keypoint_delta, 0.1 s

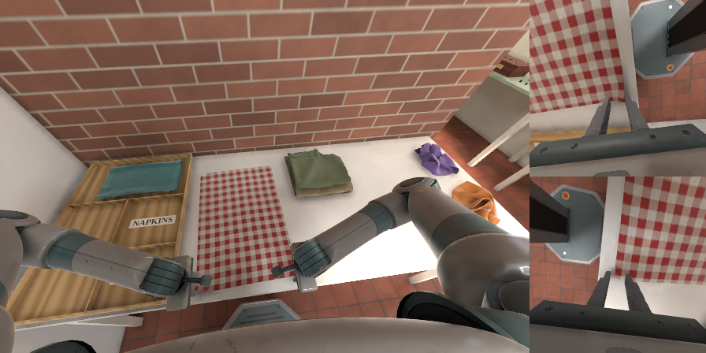R 110 746 165, -2 100 10, -12 -10 99, 34. L -237 742 124, -2 99 10, 12 10 -99, 34. Base. Head -7 51. Camera 1573, 0 77 63, 100 0 0

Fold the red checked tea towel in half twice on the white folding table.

R499479510502499487502505488 L497479512503498488503504488 B500500500
